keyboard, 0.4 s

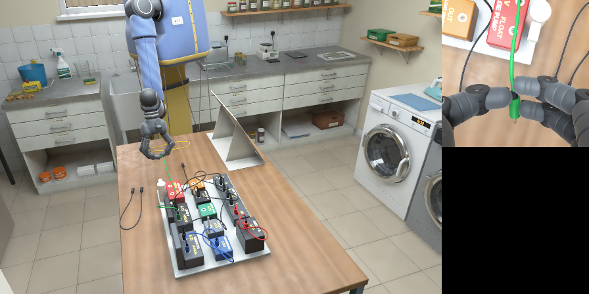R -293 725 1191, 8 96 -25, -89 -4 -45, 3, tips 0 -15 158, 15 6 160, -15 14 161. Base. Camera 871, -2 50 87, 100 3 0

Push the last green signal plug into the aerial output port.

> r73 s66 k15 e7 l5 x3 thumb 0 4 -2 index 0 -3 -2 middle 0 -2 -2
